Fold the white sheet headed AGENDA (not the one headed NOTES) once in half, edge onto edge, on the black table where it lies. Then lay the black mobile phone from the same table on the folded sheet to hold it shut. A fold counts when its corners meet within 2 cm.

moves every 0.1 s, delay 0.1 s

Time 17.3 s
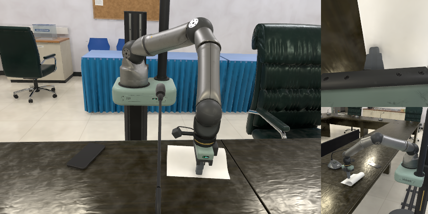C522 R535619403500599510504490599001e536509471

hold
hold
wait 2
R500500497
R500501495
R499503497501500500500
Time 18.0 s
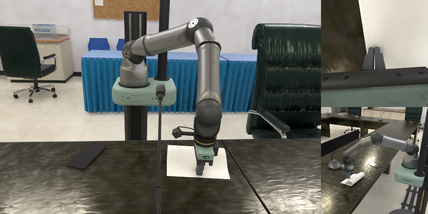C522 R535619402500599510504490599002e536510471

R500503500502500499512
R500503503
R500503506500500500531
R501503509
R501503511500500500522
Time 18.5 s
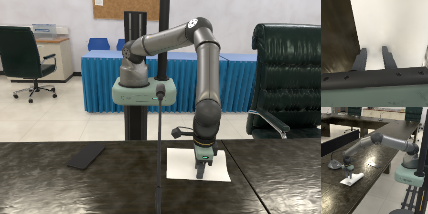C522 R535619403501599511504489599033e536510470

R501503514500500500500
R501503513500500500523
R501503515500500500500
R501503514500500501519
R501502515
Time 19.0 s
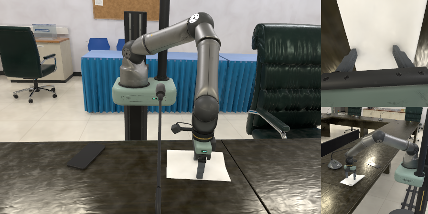C522 R535619409501600508504492600093e537505475

R501503512501500500513
R501502511
R501503509500500500500
R501504507498500500500
R501505504495500500500
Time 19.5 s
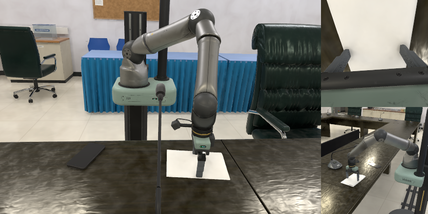C522 R535619414501600506505494600110e539502479

R500505502494500501500
R500504502495500501500
R500502501497500500500
hold
hold
